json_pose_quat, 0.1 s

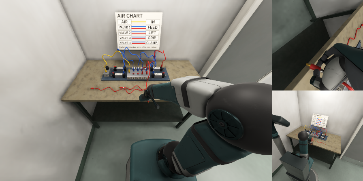R 436 74 896, 45 -49 -75, 20 87 -45, 0, tips 18 36 105, 19 58 108, 6 45 63. Base. Head 0 49. Camera 18 172 1473, 66 0 -75, -1 -100 0
{"arm": {"position": [0.436, 0.074, 0.896], "rotation": [0.249, 0.038, 0.935, -0.251], "gripper": 0.000, "thumb": [0.018, 0.036, 0.105], "index": [0.019, 0.058, 0.108], "middle": [0.006, 0.045, 0.063]}, "base": [0.000, 0.000, 0.000], "head": [-0.007, 0.849]}

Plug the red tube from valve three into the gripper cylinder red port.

{"arm": {"position": [0.463, 0.126, 0.912], "rotation": [0.277, 0.035, 0.935, -0.219], "thumb": [0.021, 0.055, 0.093], "index": [0.023, 0.037, 0.093]}, "head": [-0.008, 0.849]}
